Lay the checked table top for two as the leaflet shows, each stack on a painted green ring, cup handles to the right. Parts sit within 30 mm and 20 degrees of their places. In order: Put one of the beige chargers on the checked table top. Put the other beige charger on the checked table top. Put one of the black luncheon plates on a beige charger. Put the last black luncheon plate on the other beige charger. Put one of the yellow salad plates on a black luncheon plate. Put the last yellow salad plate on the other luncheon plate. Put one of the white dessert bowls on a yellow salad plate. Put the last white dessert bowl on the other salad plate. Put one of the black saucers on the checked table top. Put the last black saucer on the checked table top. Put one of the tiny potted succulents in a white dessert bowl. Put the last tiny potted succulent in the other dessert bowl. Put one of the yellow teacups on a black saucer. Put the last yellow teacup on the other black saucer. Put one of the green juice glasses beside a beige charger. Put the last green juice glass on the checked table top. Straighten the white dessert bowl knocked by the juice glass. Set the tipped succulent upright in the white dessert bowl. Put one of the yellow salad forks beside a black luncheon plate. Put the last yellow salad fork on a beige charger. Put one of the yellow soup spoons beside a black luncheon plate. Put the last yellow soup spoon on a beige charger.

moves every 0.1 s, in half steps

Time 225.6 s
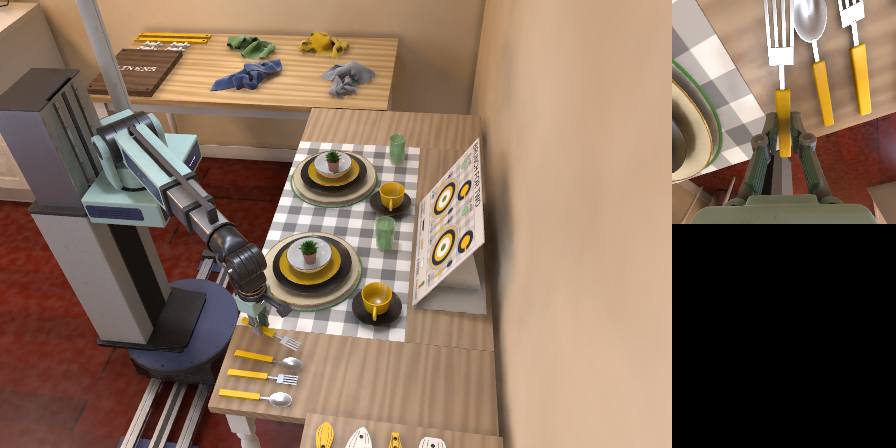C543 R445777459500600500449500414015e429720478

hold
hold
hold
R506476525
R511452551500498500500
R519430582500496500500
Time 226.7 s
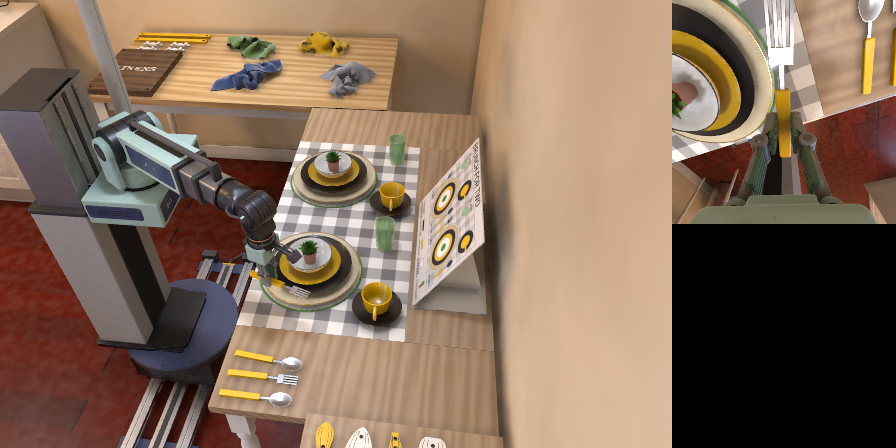C543 R451759486500600499454500411015e433705503

R529466633500494500500
R530474635502492500500
R532482636502492500500
R531486639
R531492639502494500500
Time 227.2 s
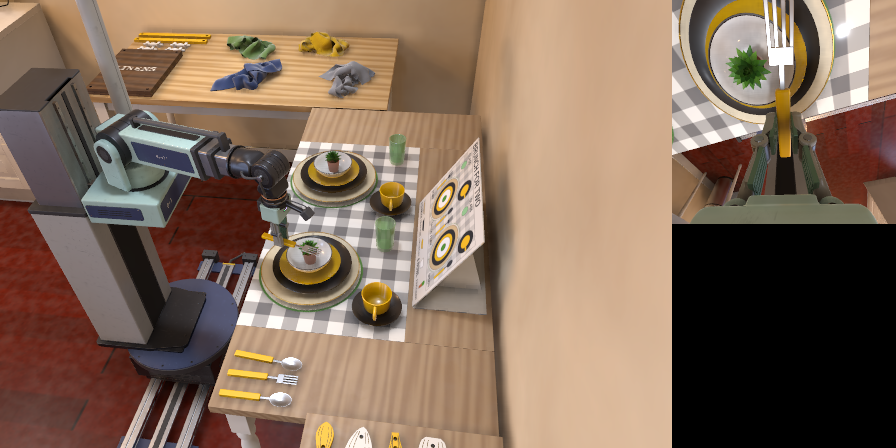C543 R458754515500600499458499409015e436700527

R531496639502494500500
R533500638502492500500
R533500638502492500500
R531502639
R531502639502494500500
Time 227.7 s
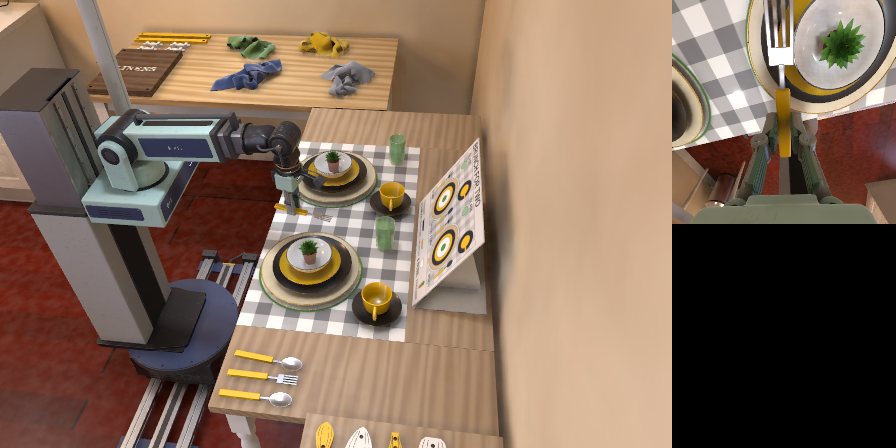C543 R464753544500600499463499407015e440700551

R531502639502494500500
R533502638502492500500
R533500638502492500500
R533498638
R533498640502494500500
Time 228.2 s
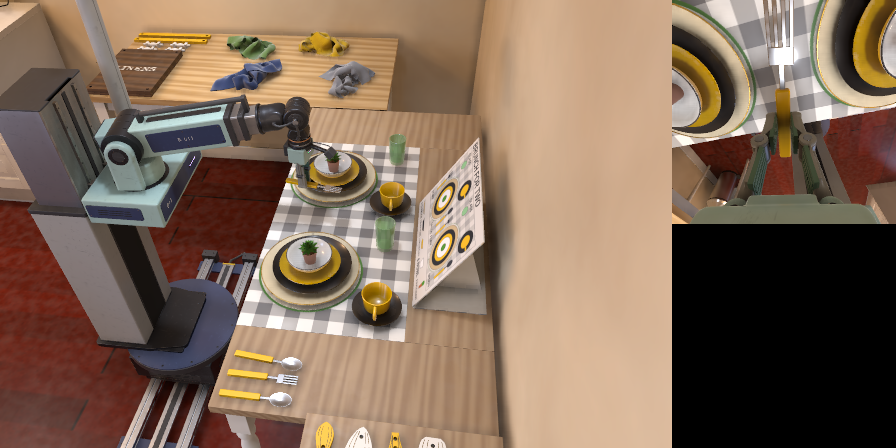C543 R470753574500600499468499405015e446700575

R533496640502494500500
R533496640502492500500
R533496638
R533498638502494501500
R533502640500494502500
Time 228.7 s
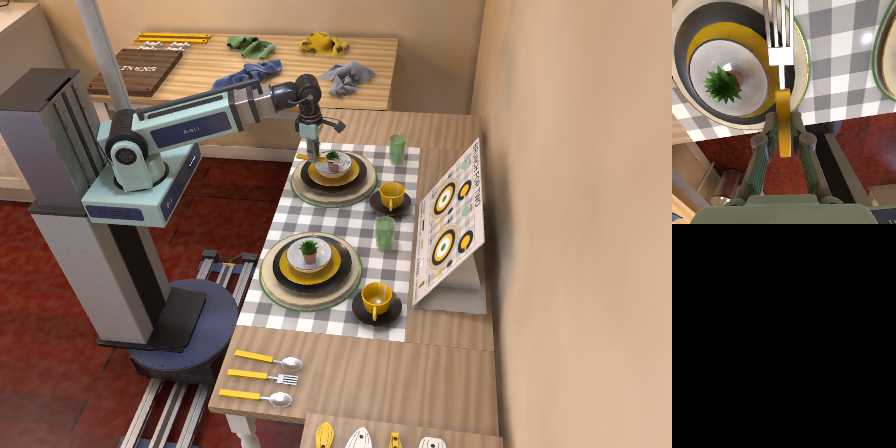C543 R477752604500600499472500404015e453699599

R533504640500492500500
R533508640502492500500
R533514638502492500500
R532522636502494500500
R530532635502494500500
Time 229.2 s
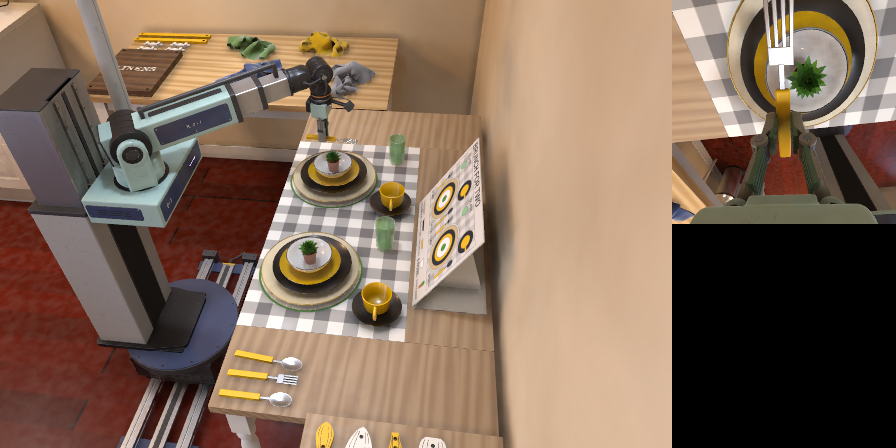C543 R484755633500600499477499403015e461700624

R529542631502494500500
R529558623502494500500
R526576611500492500500
R521598590
R515612566502494500500
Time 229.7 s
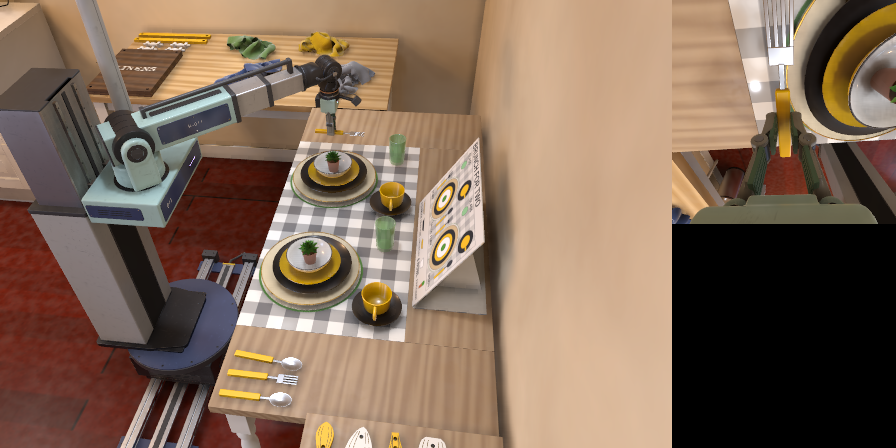C543 R489768659500600499482499402015e468712647

R508606541502494500500
R503590522
R501564510
R500542502500498500515
R500522500500500500513
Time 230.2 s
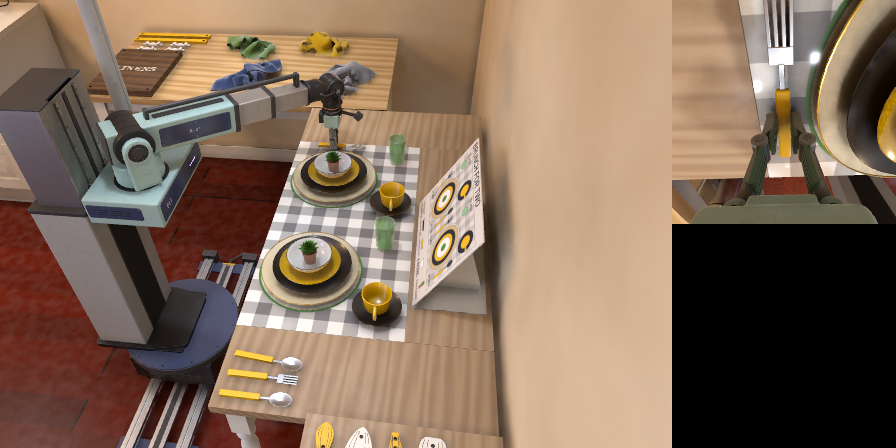C543 R490786664500600500485500401015e469727651

hold
hold
hold
hold
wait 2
R500482500500500500512
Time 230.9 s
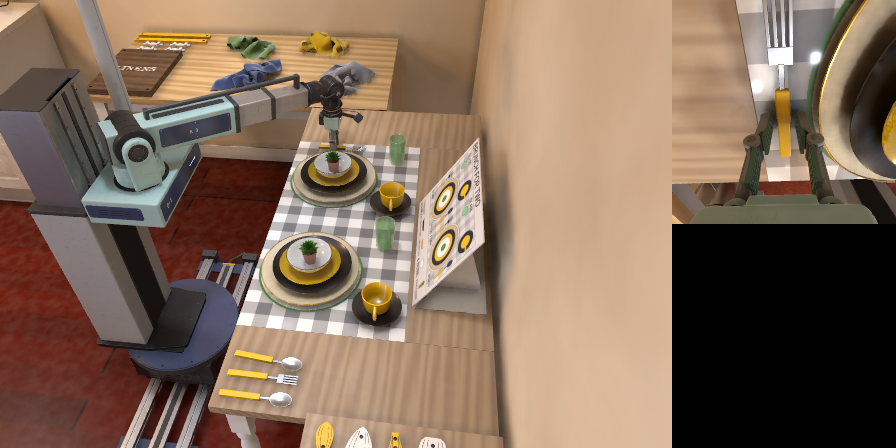C543 R490787664500600500484500401028e469728651

R500458498
R498426492
R498400482
R492388461
R487388441
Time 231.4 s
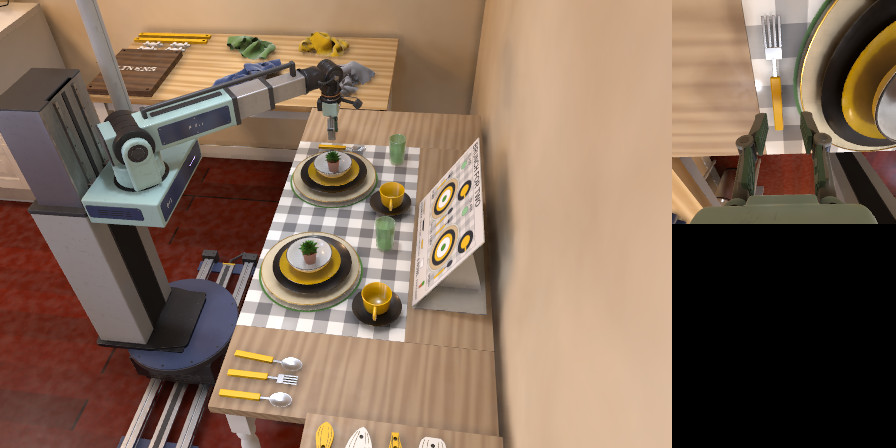C543 R490769660500600500484500401040e468715649

R479404417
R476424395
R472446379
R470464372
R469476368
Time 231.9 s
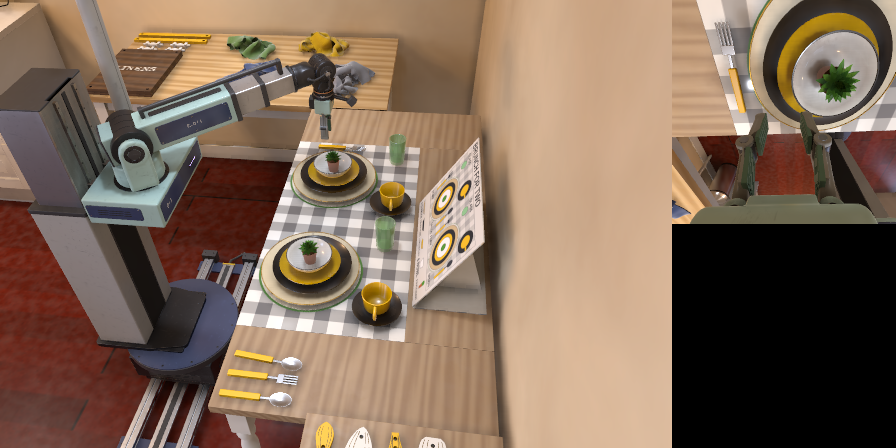C543 R484755637500600500484500401040e462701629

R469484368
R468488366
R468492366
R468494366
R468496366
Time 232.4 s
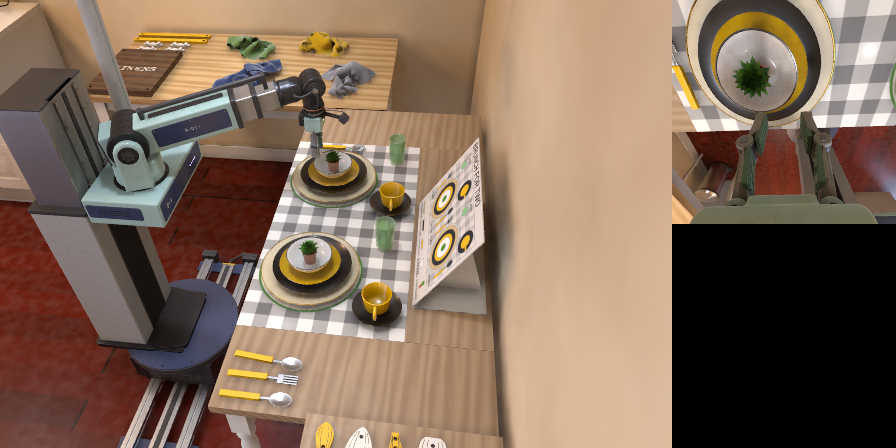C543 R478753608500600500484500401040e454700604

R468498366
R468500366
R468502366
R468504366
R468506366
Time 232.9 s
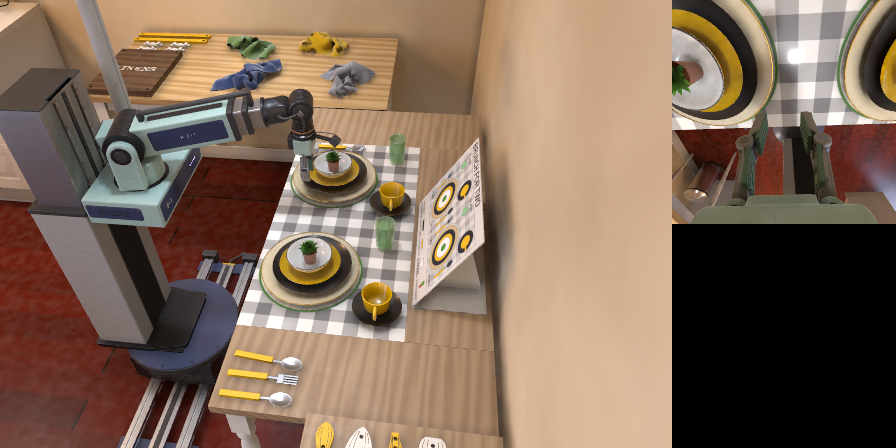C543 R471753579500600501484501401040e447700581

R468508366
R468508366
R470510365
R470512365
R470514365
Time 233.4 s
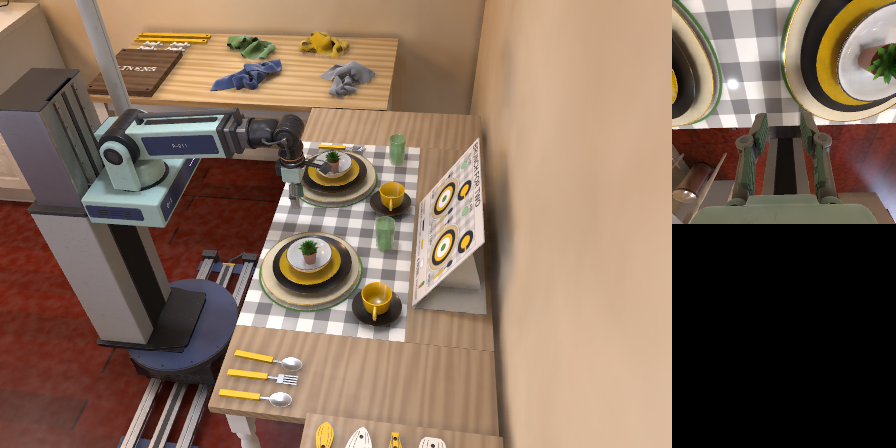C543 R465755550500600501484501401040e441702558

R470514365
R473516367
R473516367
R472518365
R472520365
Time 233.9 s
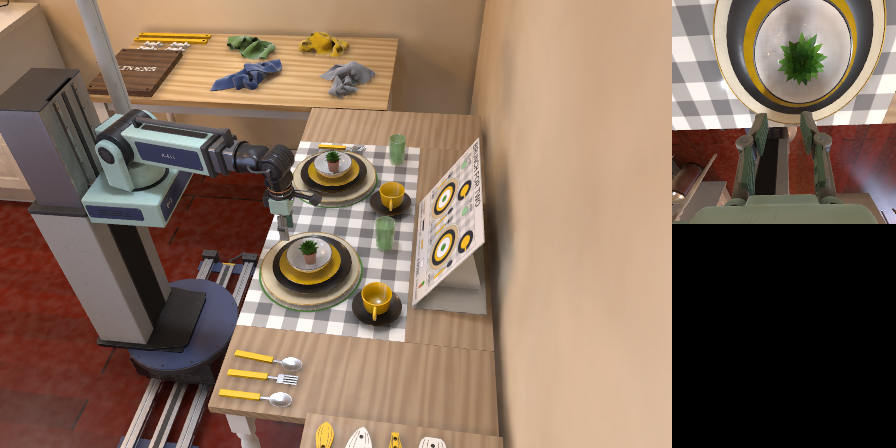C543 R459759522500600501484501401040e437704535

R472520365
R474522364
R474522364
R474524364
R475524366
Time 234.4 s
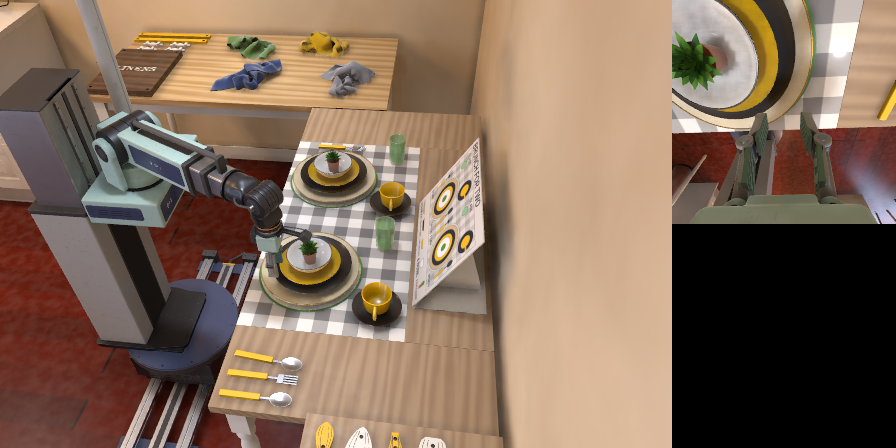C543 R453763493500600500484501401040e434708511

R475524366
R475524366
R475526366
R475526366
R475526366
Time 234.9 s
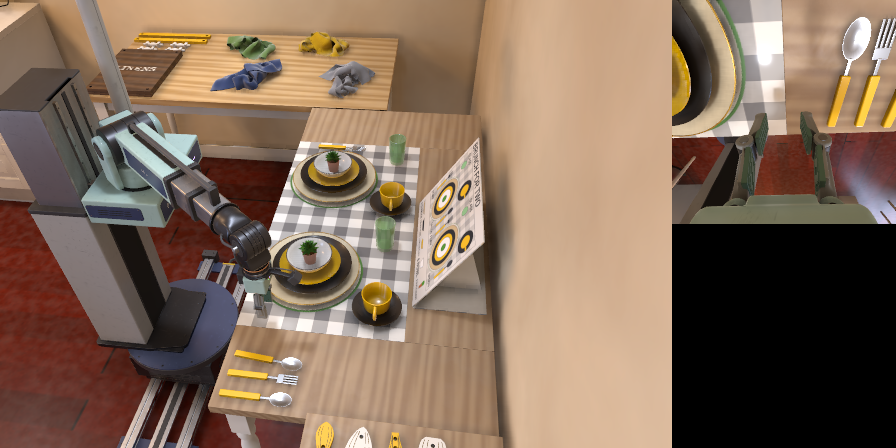C543 R448769464500600500484500401040e431712486

R475526366
R473526367
R473528369
R476526378
R479522394
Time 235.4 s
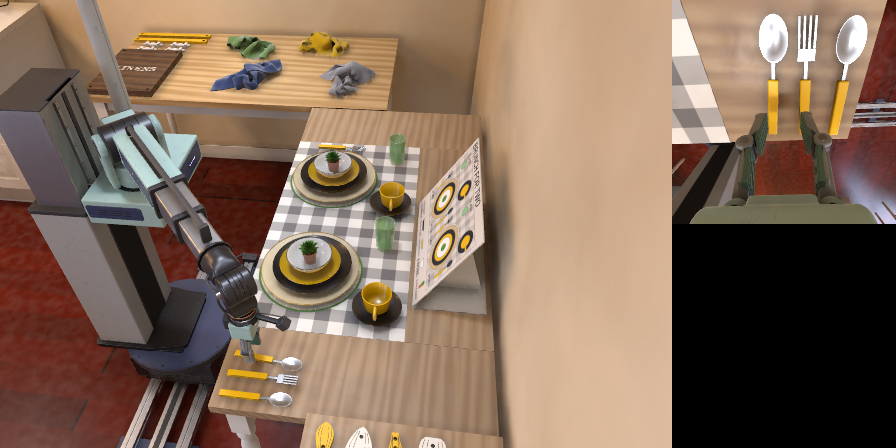C543 R443775437500600500484500401040e429717460

R486514429
R491508463
hold
hold
R500500500
hold
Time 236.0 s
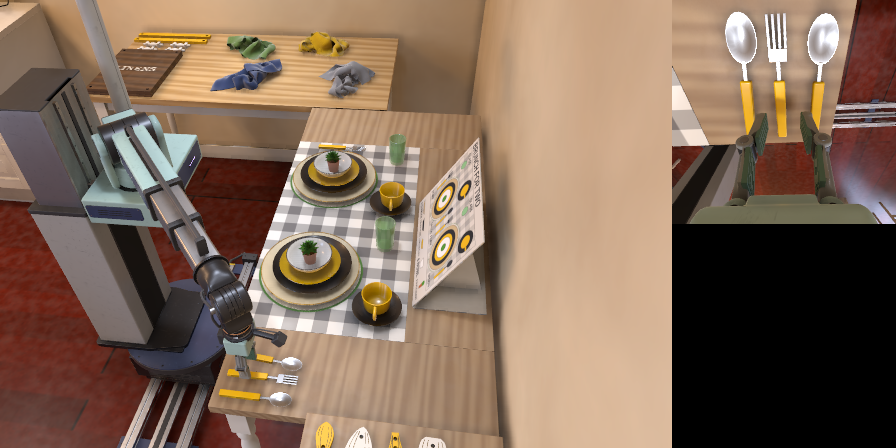C543 R441776430500600500484500401040e428718451

R501514504
R500542506
R500560508
R500562506
R499544502
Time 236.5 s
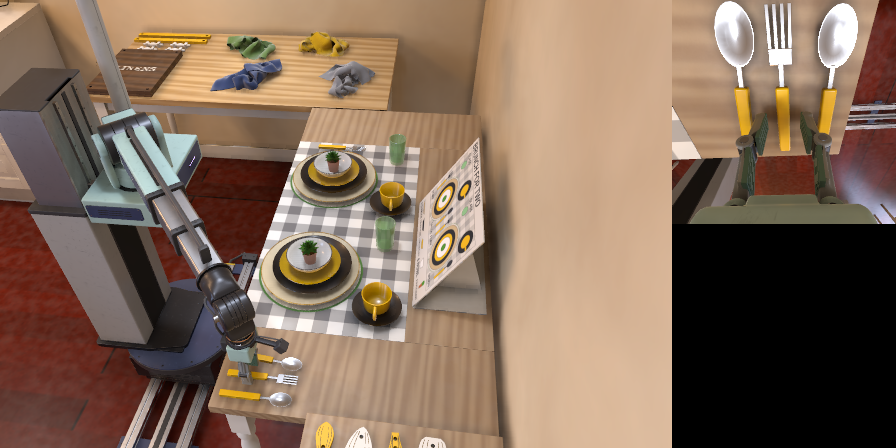C543 R441785431500600500484500401040e428725452

R498524500
R500508500
hold
R500502500500500500460
hold
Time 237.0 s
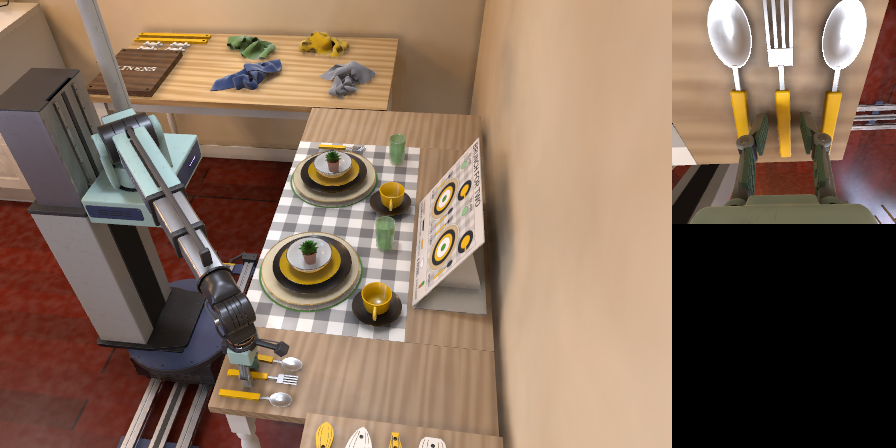C543 R441787431500600500484500401034e428728452

R500500500
hold
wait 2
R500498500
R500486500
R500470500
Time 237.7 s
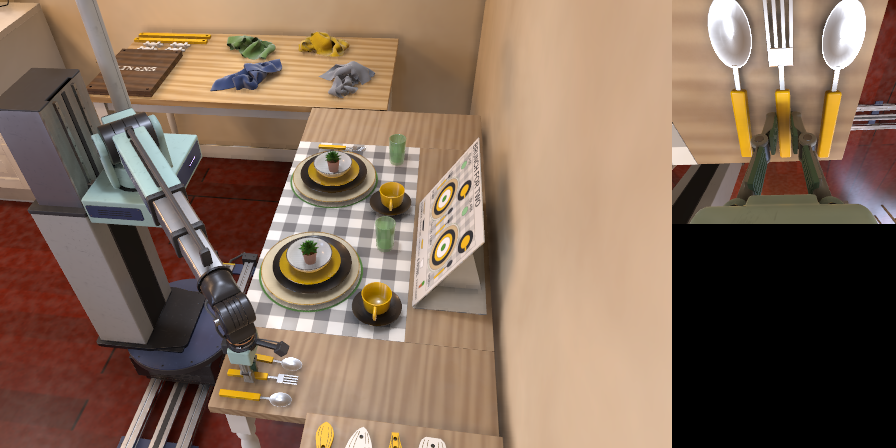C543 R441787431500600500484500401015e428727452

R500452500
R500442500
R500454500
R500474500
hold
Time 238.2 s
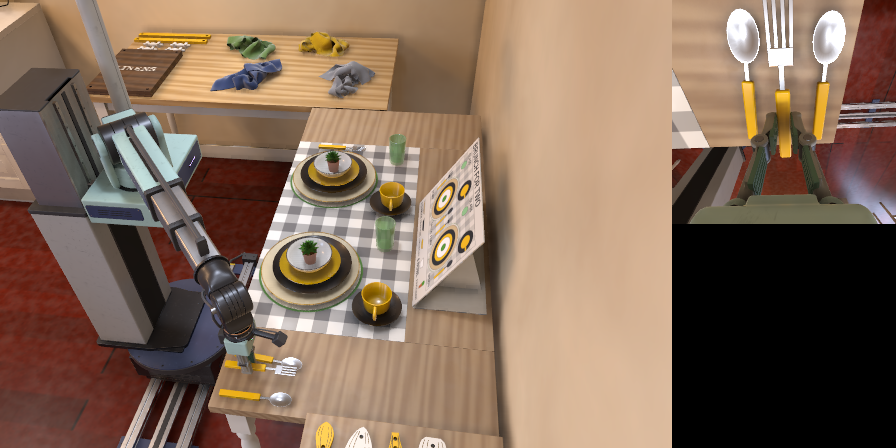C543 R441777431500600500484500401015e428720453

hold
hold
R507486529
R515470560
R524458595
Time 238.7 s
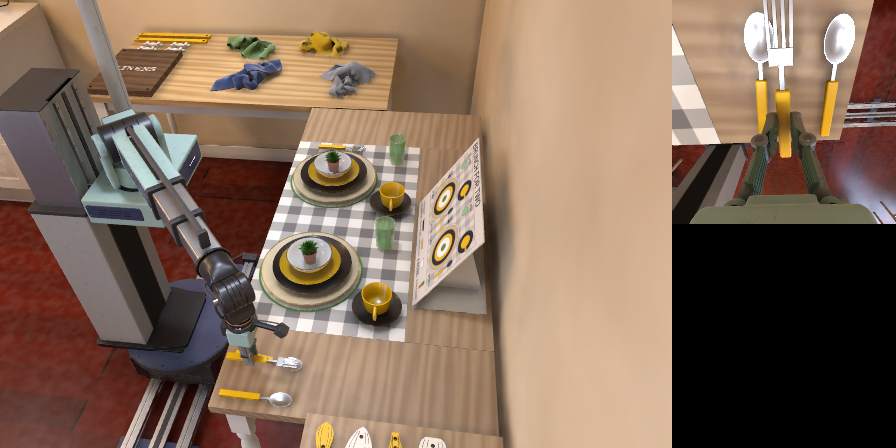C543 R443774437500600500484500401015e428718456

R530456612
R533460622
R534462628
R533464630
R533462630
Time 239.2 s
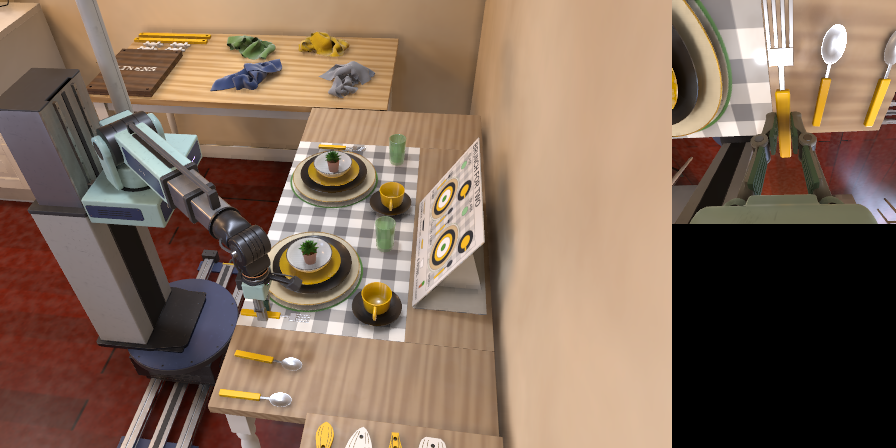C543 R449766464500600499484499401015e432710480

R532462628
R534460628
R534460628
R534464628
R535466629
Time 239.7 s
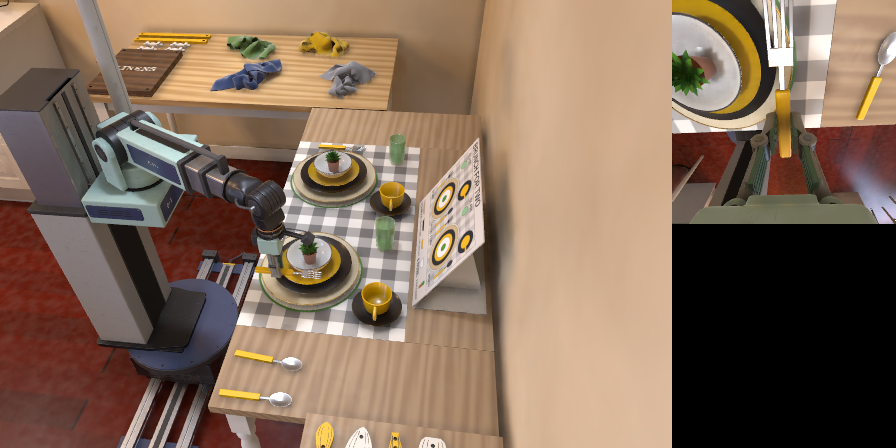C543 R456757491500600499484499401015e437703505

R533470630
R535476631
R535482631
R536492633
R534498634
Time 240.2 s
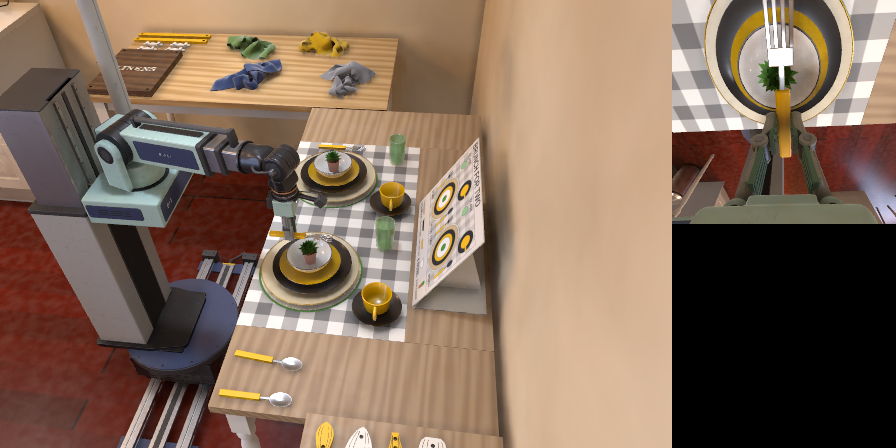C543 R464753519500600499484499401015e441700528

R534508634
R535516631
R535528629
R533540624
R531562614
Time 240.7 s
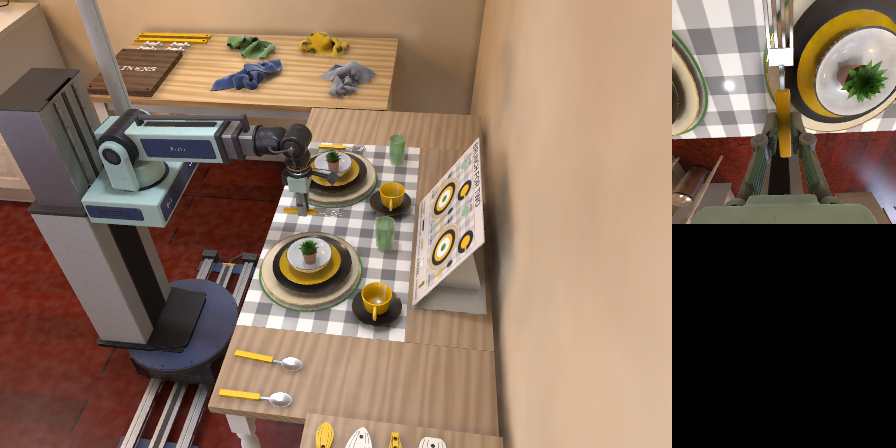C543 R471758547500600499484499401015e446703551

R527582598
R520604573
R513614550
R507606527
R503588514
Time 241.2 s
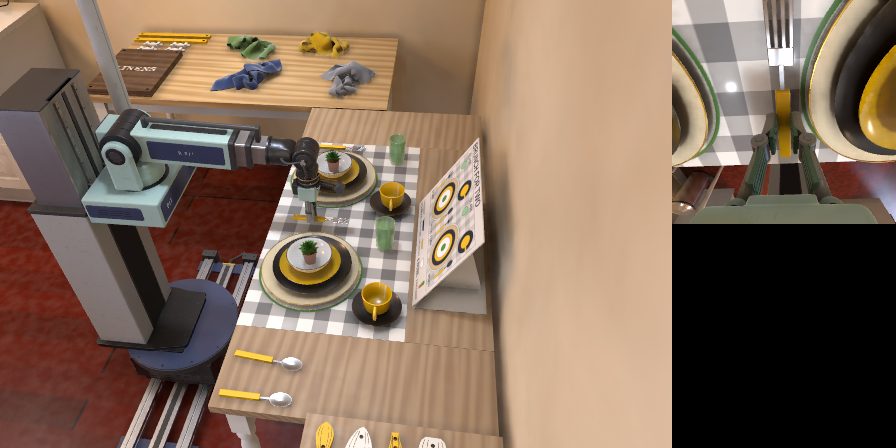C543 R474780560500600500484500401015e449720563

R501562506
R500540502500500500515
R498522500500500500513
hold
hold
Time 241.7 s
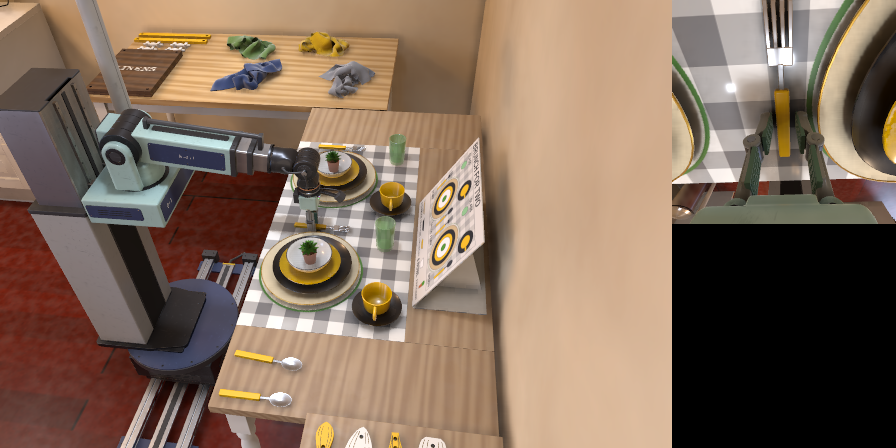C543 R474787561500600500484500401028e449727564

R500500500
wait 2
R500480500500500500512
R500456498
R499422494
R497398486
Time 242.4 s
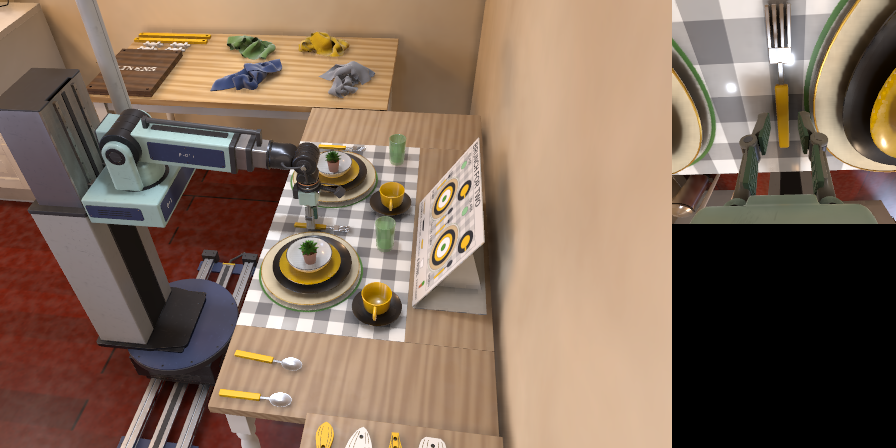C543 R474781560500600500484500401040e449722564

R492384469500502500500
R484386446
R477408417
R469434392500502500500
R463456377
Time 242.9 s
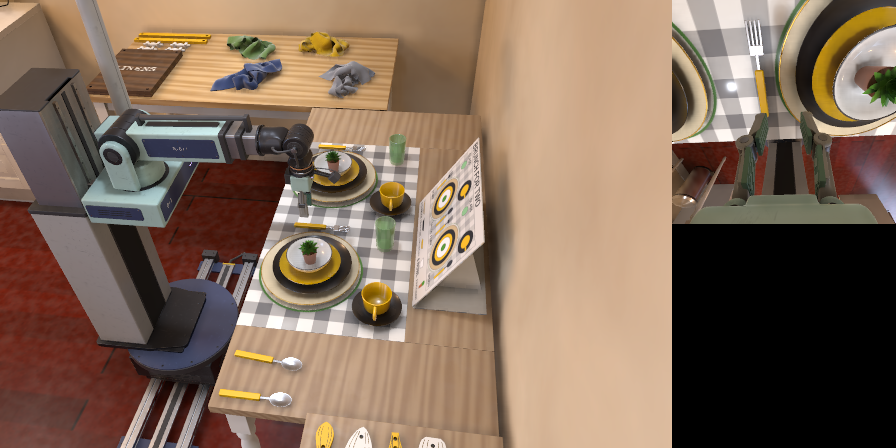C543 R471759548501600500483500401040e446705553

R459468370
R458478366499502502500
R460486364
R461498363498502500500
R461510363500502500500
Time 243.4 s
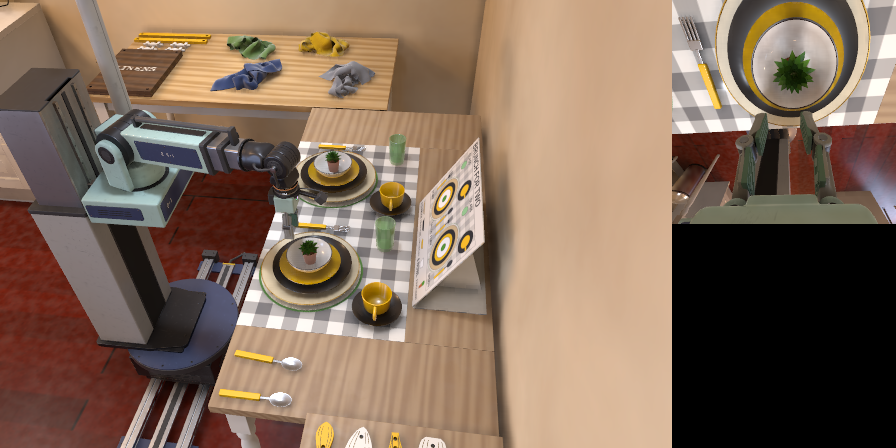C543 R462755519500600500482500402040e440701530

R464520365
R466528366498502500500
R468534366498502500500
R469538368
R469542368498502500500
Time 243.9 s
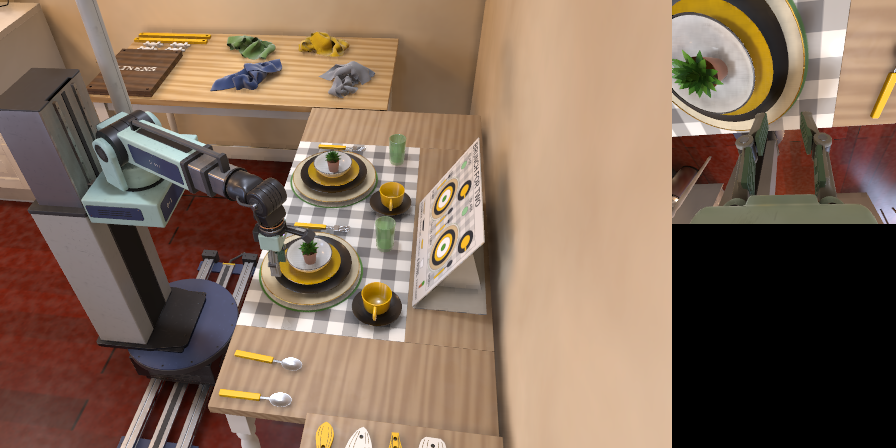C543 R455760491500600501481501402040e436706506

R469542368498504500500
R469540368
R469538368
R467538368498502500500
R467538370
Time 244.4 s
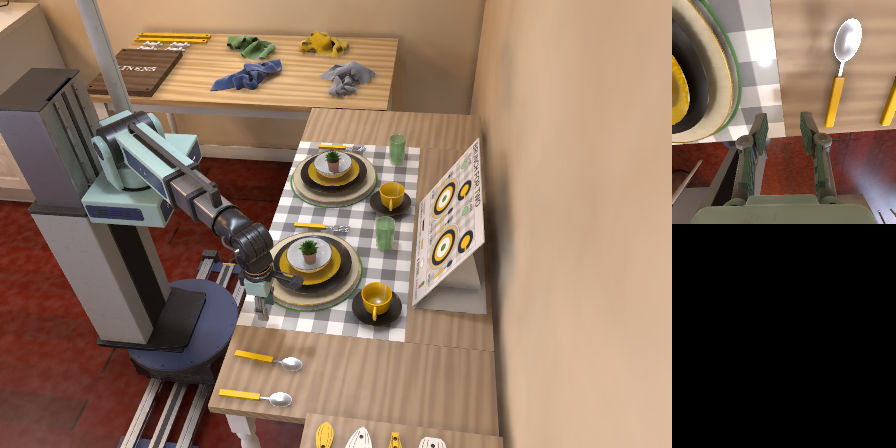C543 R449769462500600500479501402040e432713481

R468540380
R472538396498502500500
R481528433
R491512465
hold
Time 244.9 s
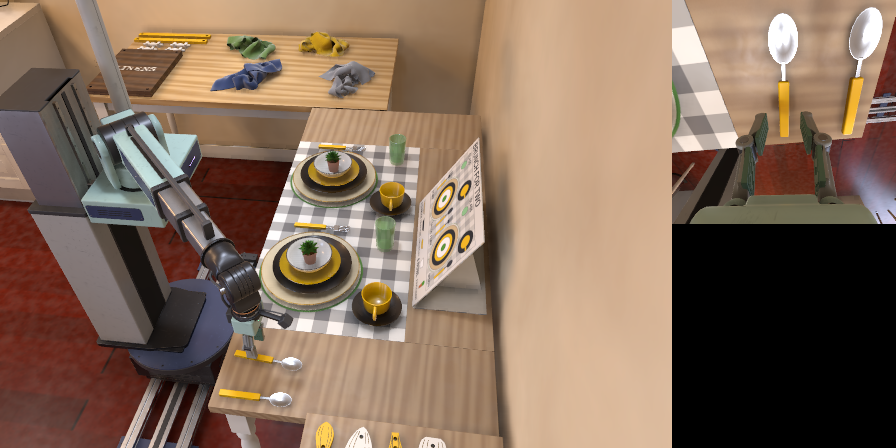C543 R444776443500600500478500402040e429718463

hold
hold
hold
R499530502500502500500
R497556505500504500500
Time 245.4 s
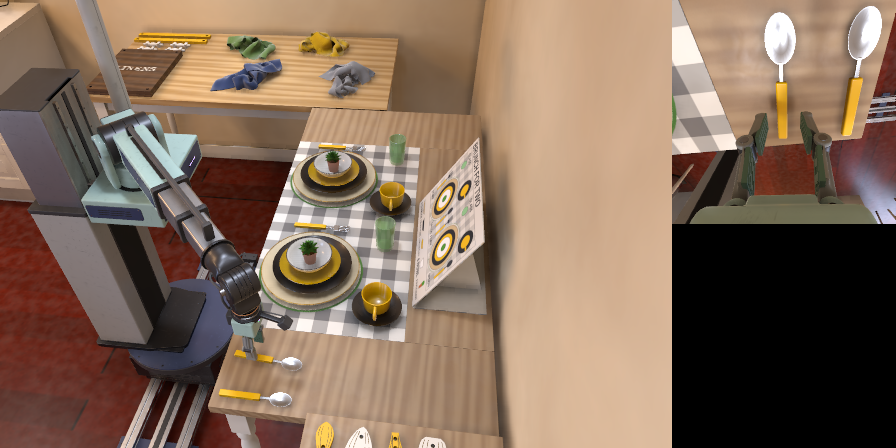C543 R444778443500600500477500403040e429719463

R497566505
R499554504
R499534502
hold
R500506500
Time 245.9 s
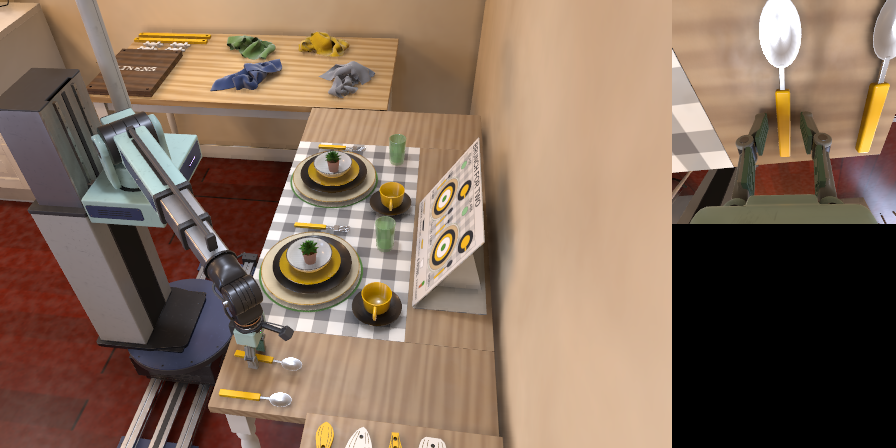C543 R444787444500600500476500403040e429728464

hold
R500500500500502500460
hold
hold
R500500500
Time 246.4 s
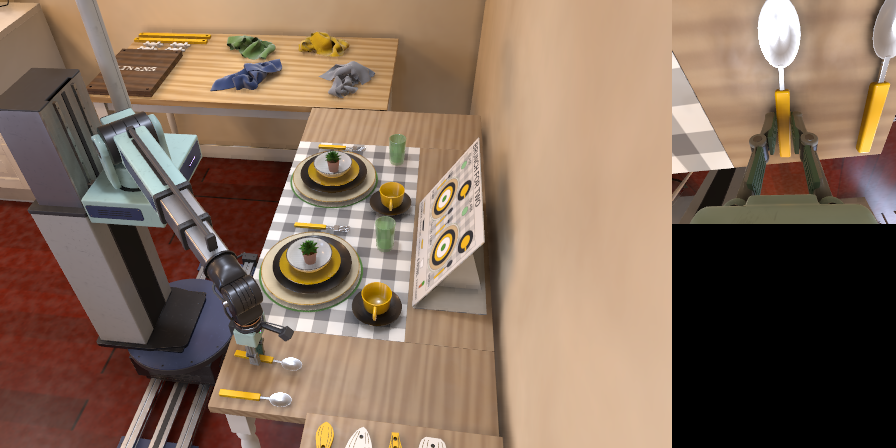C543 R444787444500600500475500403015e429728464

hold
hold
R500492500
R500480500
R500460500
R500444500
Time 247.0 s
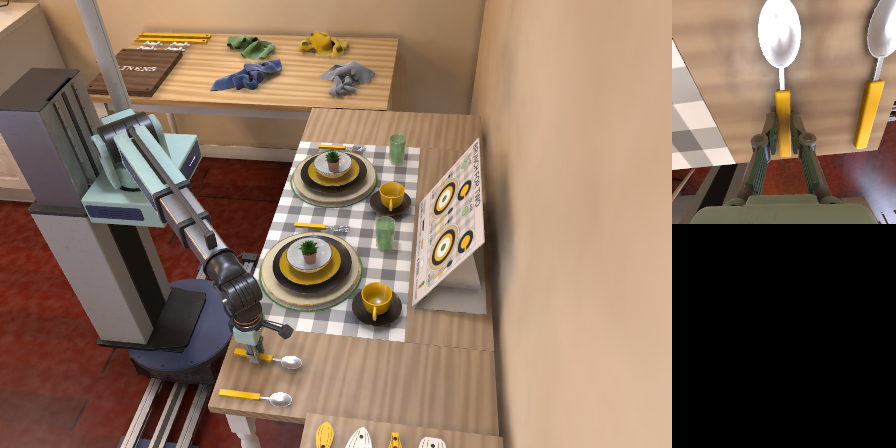C543 R443784444500600500475500403015e429725464

R500446500
R500464500
hold
hold
hold
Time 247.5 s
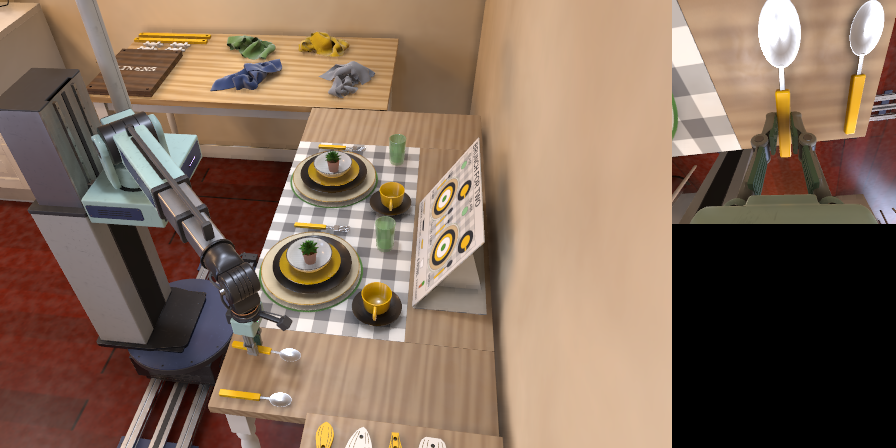C543 R444777443500600500475500403015e429719464

hold
R507484529500498500500
R516466562
R524448595500498500500
R528442612500498500500
R530442620
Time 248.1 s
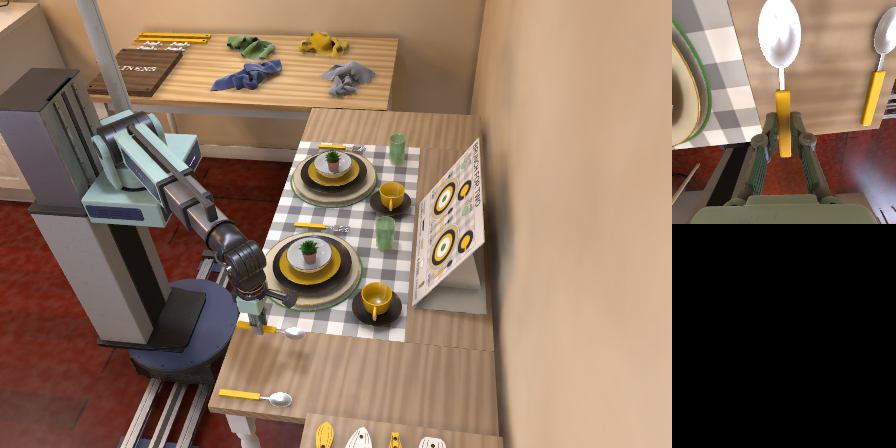C543 R447770457500600499476499403015e431713476

R532444626502498500500
R532448628502496500500
R533452630
R533458632
R533464632502498500500
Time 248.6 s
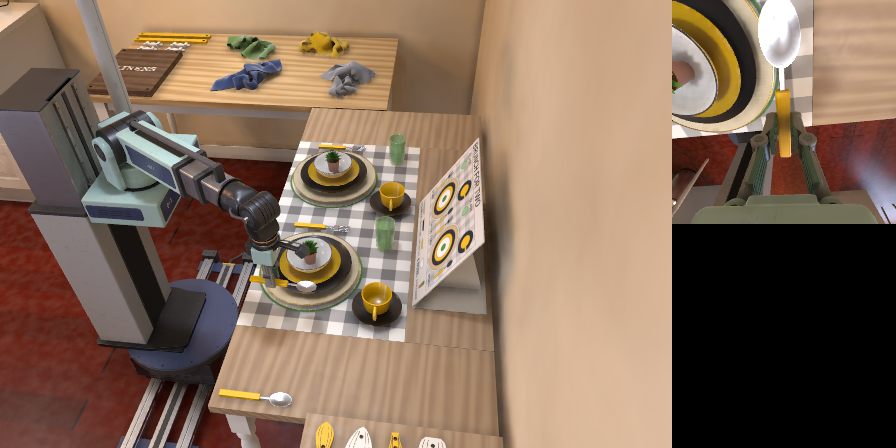C543 R454759484500600499478499402015e435704501

R534468634
R534474636502498500500
R537480637
R535488638502496500500
R537494637
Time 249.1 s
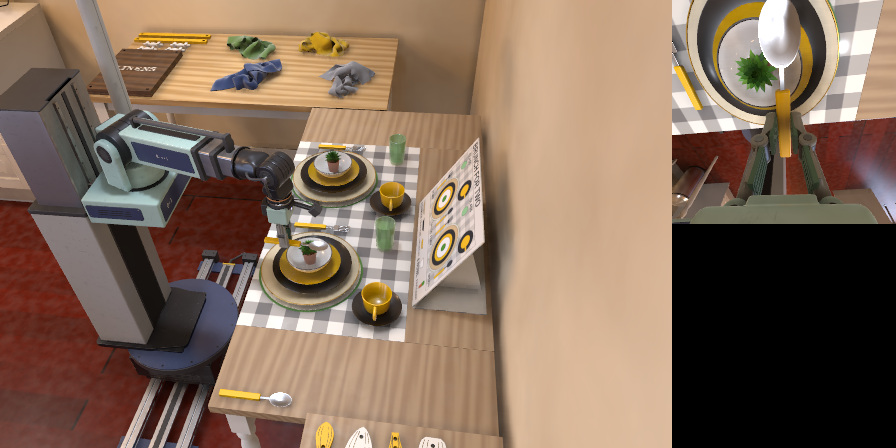C543 R461753513500600500480499402015e439700526

R535500638
R535506638500498500500
R535510638
R536514635502498500500
R536518635502498500500
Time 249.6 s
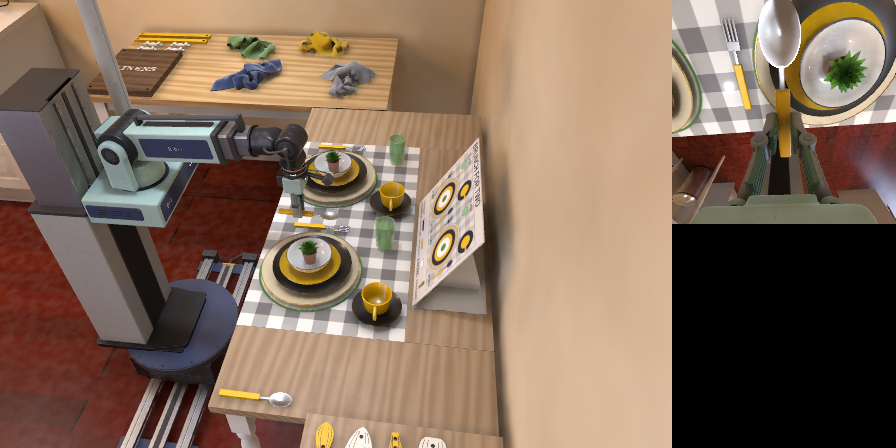C543 R468755543500600499481499402015e444701550

R536522635502496500500
R536530635
R533548624
R529572608502498500500
R521600581
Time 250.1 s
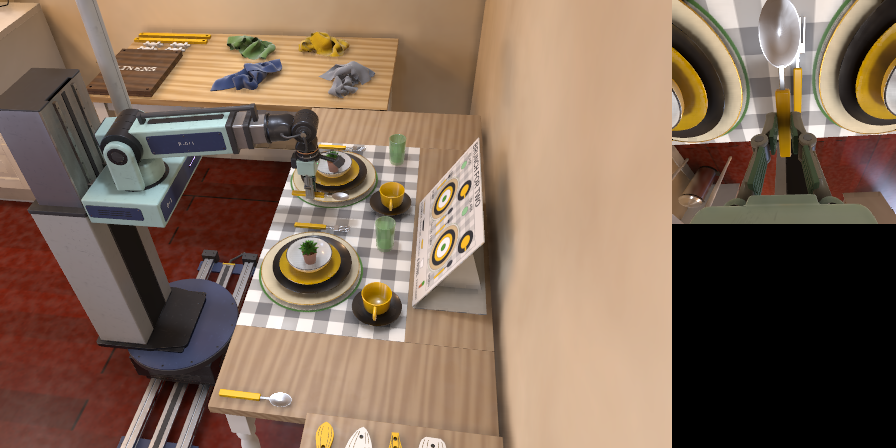C543 R475763570499600499483499401015e450708572

R514616554502498500500
R507610529
R503592512501498498500
R501566504
R500544500500498500514
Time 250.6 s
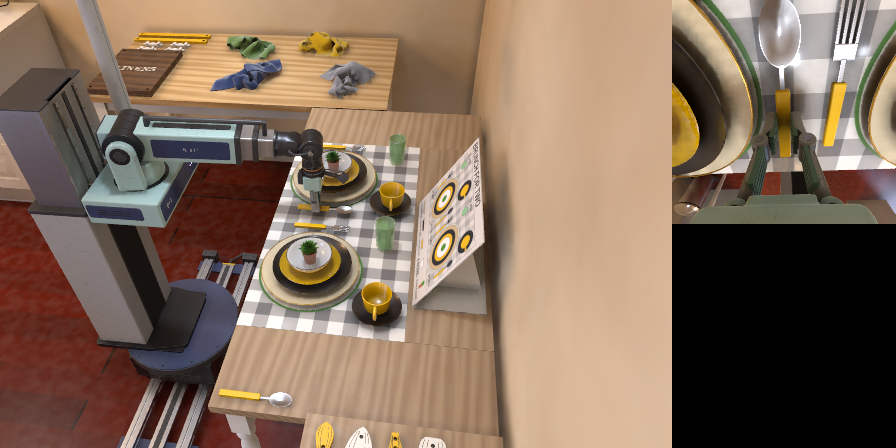C543 R477784577500600500484500401015e452725577

R500524500500498500513
hold
R500504500500500500500
hold
hold
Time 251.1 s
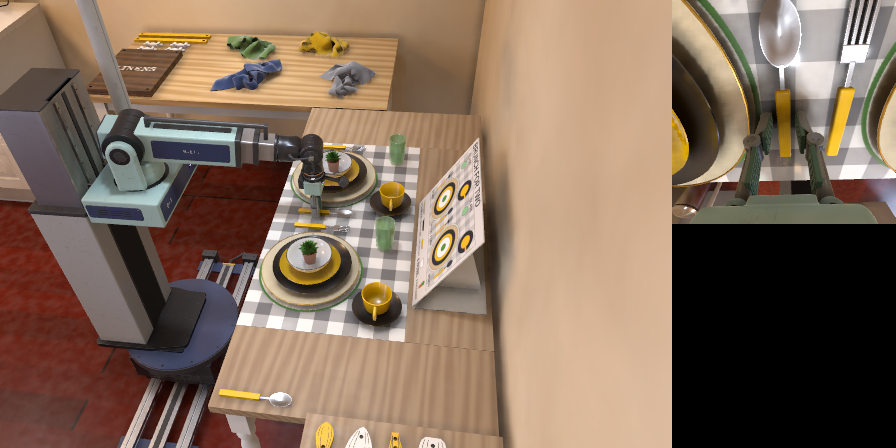C543 R477787577500600500485500401028e452727577

hold
hold
R500480500500500500512
R500458498
R499426494
R496404484
